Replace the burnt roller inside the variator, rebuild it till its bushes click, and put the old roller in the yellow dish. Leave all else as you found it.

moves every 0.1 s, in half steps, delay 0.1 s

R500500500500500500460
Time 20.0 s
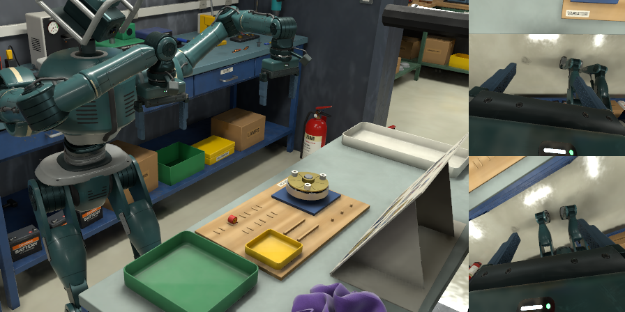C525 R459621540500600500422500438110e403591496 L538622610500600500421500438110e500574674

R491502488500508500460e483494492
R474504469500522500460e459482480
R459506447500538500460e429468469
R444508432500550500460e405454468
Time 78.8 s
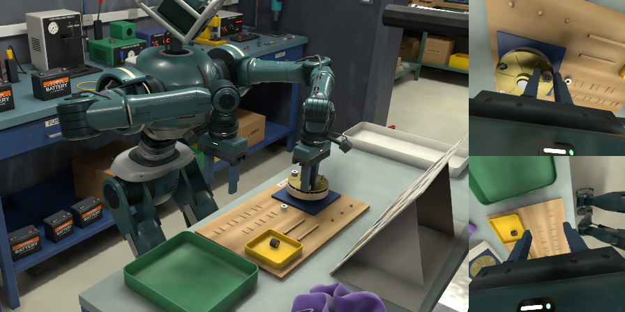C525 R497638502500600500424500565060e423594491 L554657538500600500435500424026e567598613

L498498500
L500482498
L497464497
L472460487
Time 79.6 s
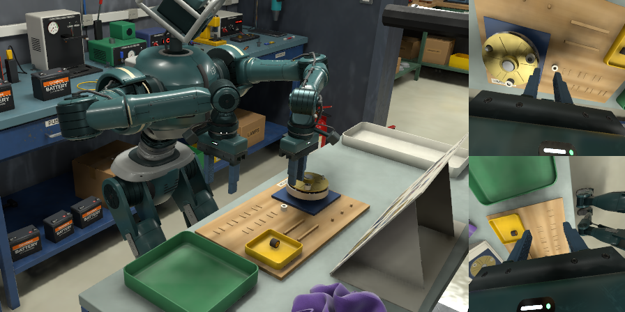C525 R497638502500600500424500565060e423594491 L543652533500600500435500424026e563595608

L482562490500500500500
L496550499
L498534500
L500516500
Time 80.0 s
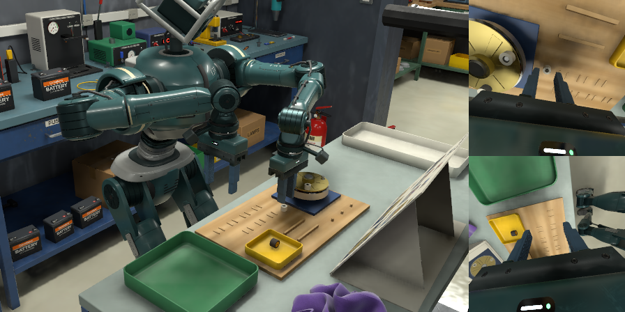C525 R497638502500600500424500565060e423594491 L539663531500600500435500424029e560600603

hold
hold
hold
L498512501
L495522503
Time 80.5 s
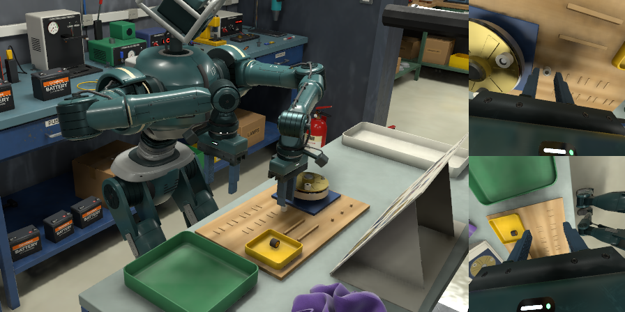C525 R497638502500600500424500565060e423594491 L539664531500600500435500424029e560601603

L498526501
L500520500
L500512500
hold
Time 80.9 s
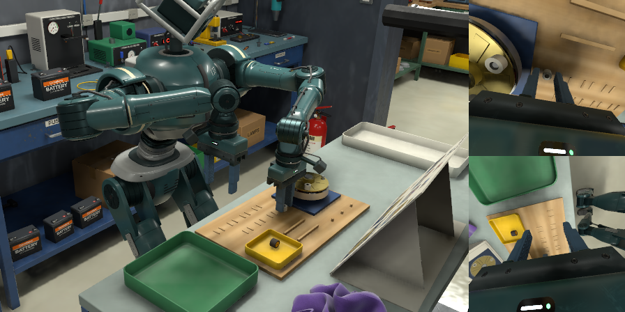C525 R497638502500600500424500565060e423594491 L539669532500600500435500424029e561604603

hold
L500500500500500500471
hold
hold
hold
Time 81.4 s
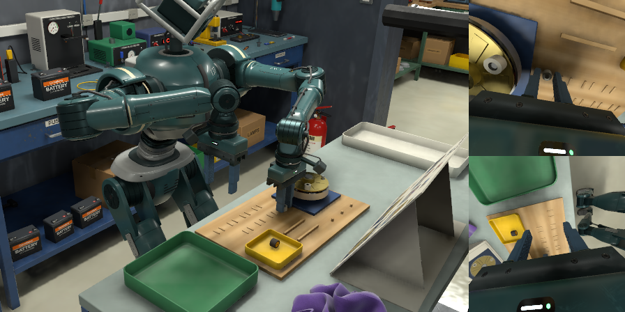C525 R497638502500600500424500565060e423594491 L539669532500600500435500424020e561604603

hold
hold
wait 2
L500478500
L500452500
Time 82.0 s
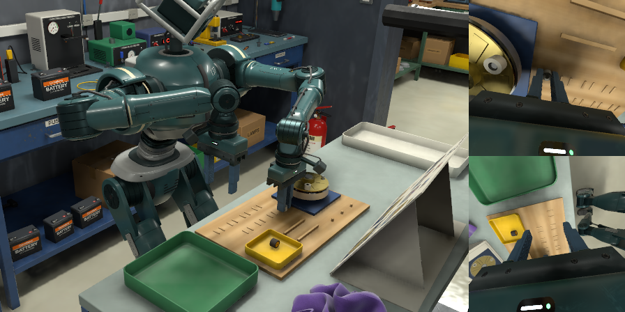C525 R497638502500600500424500565060e423594491 L539669532500600500435500424016e561604603

L501426502
L509414506e500452510
L530420521
L553436539
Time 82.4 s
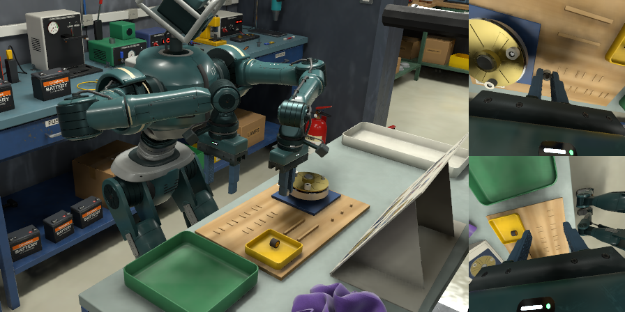C525 R497638502500600500424500565060e423594491 L539656532500600500435500424016e561597604

L567468555
L576488561
L578500561e536500568
L577502559e530500564
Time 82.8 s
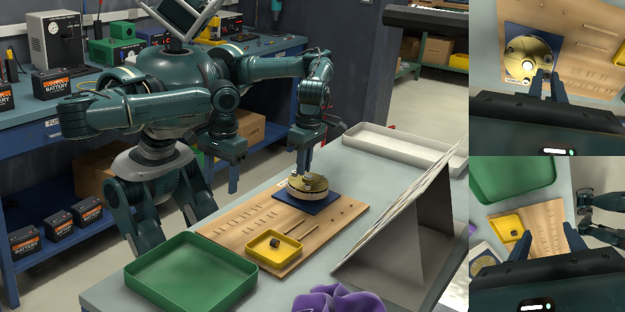C525 R497638502500600500424500565060e423594491 L553647543500600499435500424016e568593617

L561512547e524506549
L542522532
L521528515
L507522504
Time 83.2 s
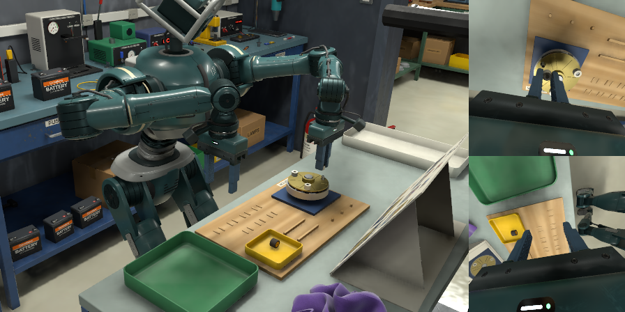C525 R497638502500600500424500565060e423594491 L566649553500600500435500424016e573595628

L500514500
hold
L500500500
hold
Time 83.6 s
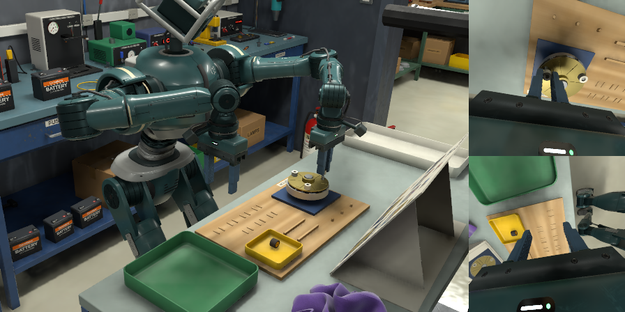C525 R497638502500600500424500565060e423594491 L567652553500600500435500424016e574596628

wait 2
L500504500
L502508499
L502512500
L502514500
L502516500
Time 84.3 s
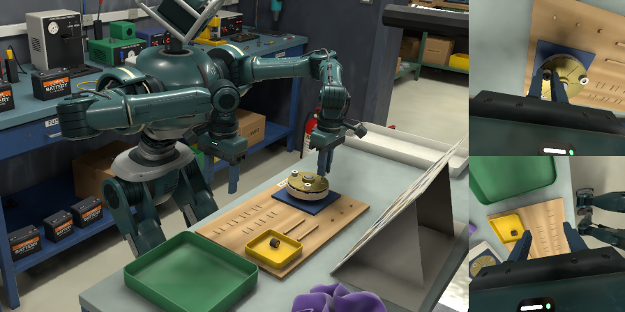C525 R497638502500600500424500565060e423594491 L567654553500600500435500424016e574597628

L502516500
L502516500
L500514500
L500512500
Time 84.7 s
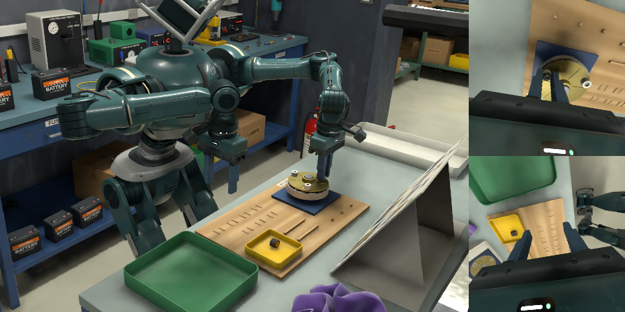C525 R497638502500600500424500565060e423594491 L567657553500600500434500424016e574599628

hold
hold
L500504500
L500498500
L500496498
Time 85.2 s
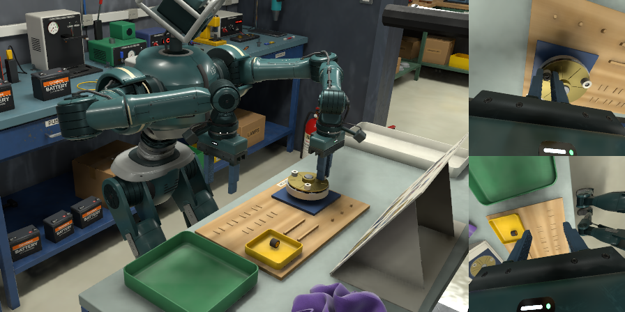C525 R497638502500600500424500565060e423594491 L567657553500600500435500424016e574599628

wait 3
L500500498
L500504498
L500506498
L500506498500500500515
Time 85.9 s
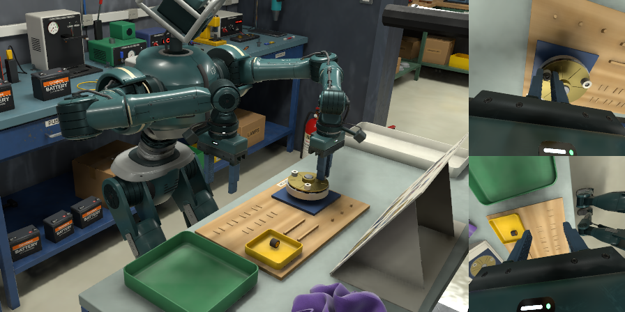C525 R497638502500600500424500565060e423594491 L567657553500600500435500424016e574599628

L500506498500500500510
hold
hold
L500496502
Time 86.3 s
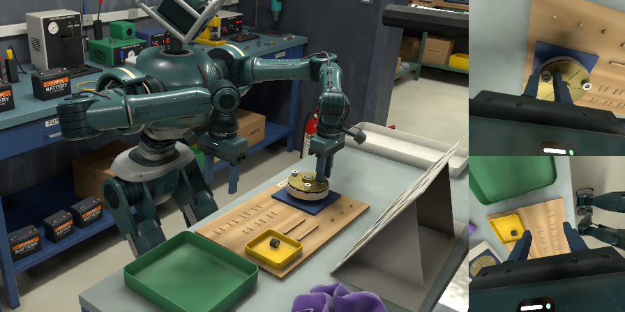C525 R497638502500600500424500565060e423594491 L567658553500600500435500424026e574599628

L500480500
L500460500
L495442503e495468503
L484434509500500500540e494462507
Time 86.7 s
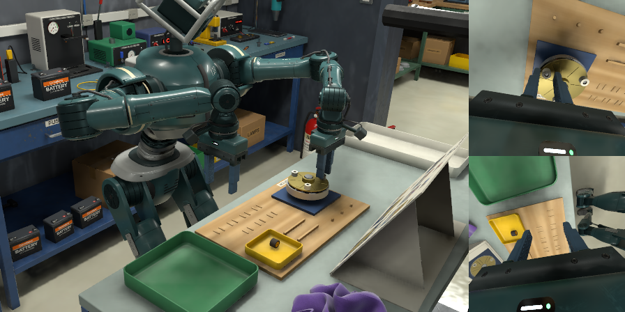C525 R497638502500600500424500565060e423594491 L567653553500600500435500424026e574597628

L459438519500500500540e495464513
L432452529500500500540e496470516
L418464536500500500540e498474516
L422474535502500500540e497478512
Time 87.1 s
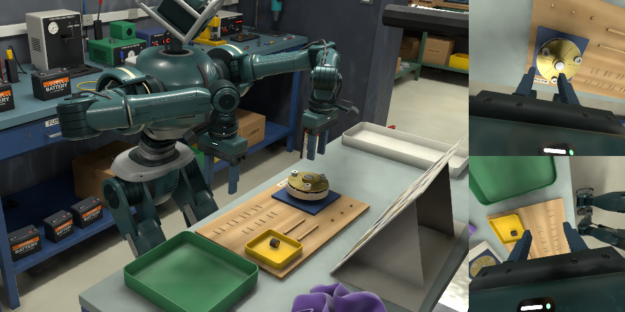C525 R497638502500600500424500565060e423594491 L558641557500600500435500424047e573590631

L438484529501500502540
L459490517500500502535
L479496510
hold
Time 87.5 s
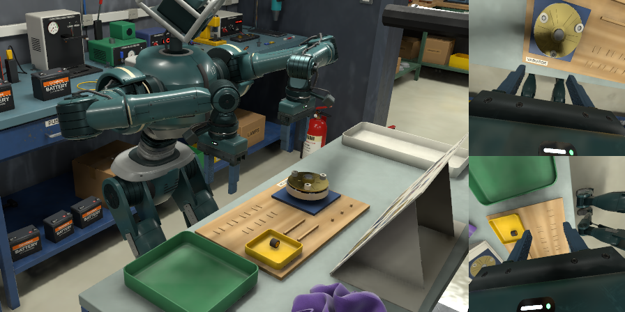C525 R497638502500600500424500565060e423594491 L545637563500600500435500424083e573586633

hold
hold
hold
hold
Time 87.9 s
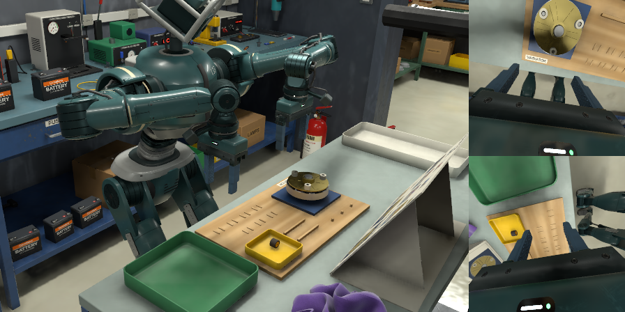C525 R497638502500600500424500565060e423594491 L544636563500600499435499424100e573586633

hold
hold
hold
hold
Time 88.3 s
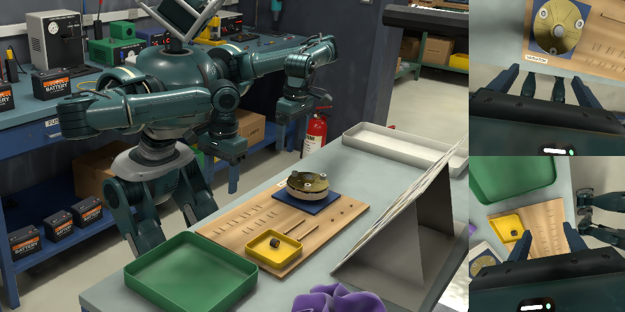C525 R497638502500600500424500565060e423594491 L544636563500600500435500424100e573586633

hold
hold
hold
hold
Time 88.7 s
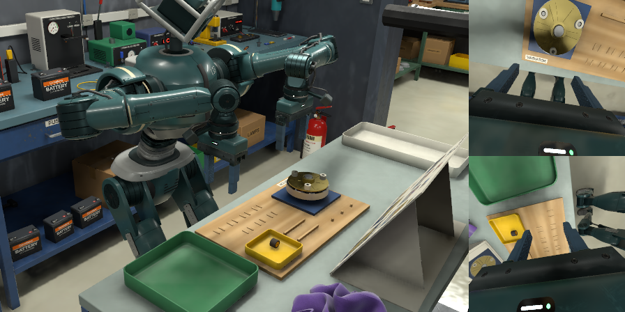C525 R497638502500600500424500565060e423594491 L544636563500600500435500424100e573586633

done
